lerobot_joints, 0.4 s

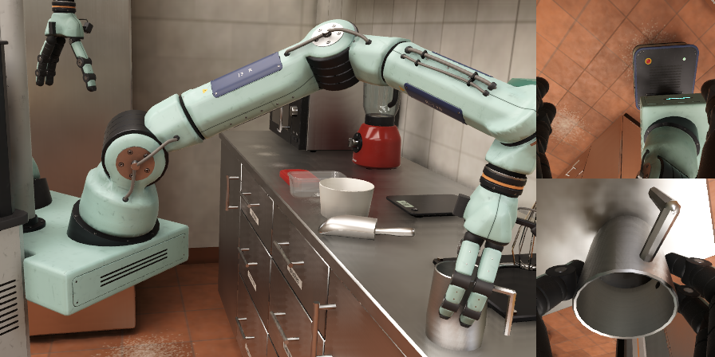R joints 45 44 -72 70 9 101 25, 133 -818 68, -6 20 -98, -96 -27 0, 74, tips 0 -51 176, 15 47 178, -15 45 178. L joints -35 -16 -19 119 -55 101 80, 341 295 299, 0 0 -100, 0 -100 0, 152, tips 0 92 177, 15 -91 178, -15 -91 178. Torso joints 520. Camera -732 -995 447, 83 50 -24, 53 -85 4
{"right_j1.pos": 45.1, "right_j2.pos": 44.0, "right_j3.pos": -72.3, "right_j4.pos": 69.6, "right_j5.pos": 9.5, "right_j6.pos": 101.3, "right_j7.pos": 25.4, "right_grip.pos": 49, "right_thumb_x.pos": 0.0, "right_thumb_y.pos": -51.1, "right_thumb_z.pos": 176.4, "right_index_x.pos": 15.2, "right_index_y.pos": 47.0, "right_index_z.pos": 178.0, "right_middle_x.pos": -15.2, "right_middle_y.pos": 44.9, "right_middle_z.pos": 178.0, "left_j1.pos": -34.9, "left_j2.pos": -16.0, "left_j3.pos": -18.5, "left_j4.pos": 118.6, "left_j5.pos": -55.4, "left_j6.pos": 100.7, "left_j7.pos": 80.5, "left_grip.pos": 100, "left_thumb_x.pos": 0.0, "left_thumb_y.pos": 92.0, "left_thumb_z.pos": 176.6, "left_index_x.pos": 15.2, "left_index_y.pos": -90.6, "left_index_z.pos": 178.0, "left_middle_x.pos": -15.2, "left_middle_y.pos": -90.6, "left_middle_z.pos": 178.0, "t1.pos": 520.4}

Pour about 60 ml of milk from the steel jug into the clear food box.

{"right_j1.pos": 44.5, "right_j2.pos": 42.0, "right_j3.pos": -73.9, "right_j4.pos": 67.3, "right_j5.pos": 5.9, "right_j6.pos": 106.2, "right_j7.pos": 23.8, "right_grip.pos": 39, "right_thumb_x.pos": 0.0, "right_thumb_y.pos": -25.6, "right_thumb_z.pos": 172.4, "right_index_x.pos": 15.2, "right_index_y.pos": 25.8, "right_index_z.pos": 175.0, "right_middle_x.pos": -15.2, "right_middle_y.pos": 25.6, "right_middle_z.pos": 175.0, "left_j1.pos": -34.9, "left_j2.pos": -16.0, "left_j3.pos": -18.6, "left_j4.pos": 118.7, "left_j5.pos": -55.4, "left_j6.pos": 100.5, "left_j7.pos": 80.5, "left_grip.pos": 100, "left_thumb_x.pos": 0.0, "left_thumb_y.pos": 92.0, "left_thumb_z.pos": 176.6, "left_index_x.pos": 15.2, "left_index_y.pos": -90.6, "left_index_z.pos": 178.0, "left_middle_x.pos": -15.2, "left_middle_y.pos": -90.6, "left_middle_z.pos": 178.0, "t1.pos": 521.3}
